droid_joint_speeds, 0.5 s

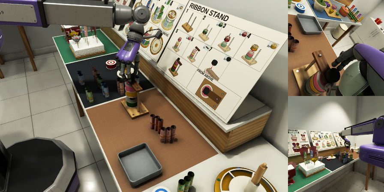R joints 17 86 222 -31 -105 121, 646 -290 159, 2 0 -100, -77 -63 -1, 40, tips 15 20 122, 24 75 123, 6 75 123, -9 31 78, -18 32 70. Torso joints 715. Base. Camera 444 -988 616, 27 74 -61, 94 -35 0

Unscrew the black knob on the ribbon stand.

[0.02, 0.00, 0.029, 0.10, -0.13, 0.24, 0.60, 0.000, 0.006, 0.000, 0.000, -0.006, 0.000, 0.000, -0.006, 0.000, 0.000, 0.000, 0.000, 0.000, 0.000, 0.000, 0.000, 0.000, 0.000, 0.000]
